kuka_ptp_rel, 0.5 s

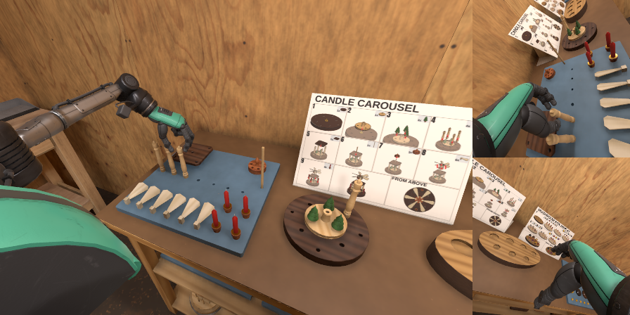R joints 110 113 -74 130 -92 67 -161, 382 -415 332, 25 0 -97, 97 0 25, 96, tips 15 -12 123, 21 106 124, 4 106 125, -13 107 122, -28 104 102. L joints 58 82 -51 64 120 -76 -71, 454 559 142, 1 0 -100, -68 73 0, 29, tips 15 -25 125, 24 -69 125, 6 -69 125, -10 -40 66, -21 -39 59. Torso joints 287. Base. Head 36 32. Camera 108 53 509, 64 50 -58, 59 -80 -5

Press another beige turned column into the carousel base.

L: PTP_REL {A1 0.03, A2 -0.36, A3 0.04, A4 -0.31, A5 -0.12, A6 -0.27, A7 -0.46}
L: GRIP(11.8)
L: SET_thumb({thumb_x 0.5, thumb_y -8.1, thumb_z -1.5})
L: SET_index({index_x -0.5, index_y 9.4, index_z -0.6})
L: SET_middle({middle_x 0.0, middle_y 6.6, middle_z -0.4})
